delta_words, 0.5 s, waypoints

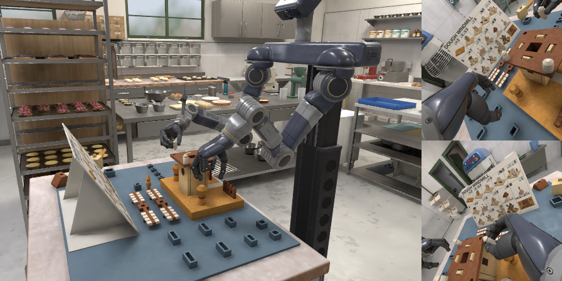R -134 358 1164, 33 36 -87, -95 12 -30, 10, tips 14 33 124, 24 58 125, 6 59 125, -10 43 56, -22 42 51. L 4 385 922, 0 100 0, 100 0 5, 48, tips 14 -15 124, 24 -78 125, 6 -78 125, -10 -40 66, -21 -39 60. Base. Camera 1448, 0 28 96, 100 -1 0

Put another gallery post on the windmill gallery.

R right 4 up 21 near 46 tipnear 18 ccw 7 tipright 1 close 10t501515495i499492497m499492497r500500500l501499501 L close 1t500500500i500500500r500500500l500500500 B500500500
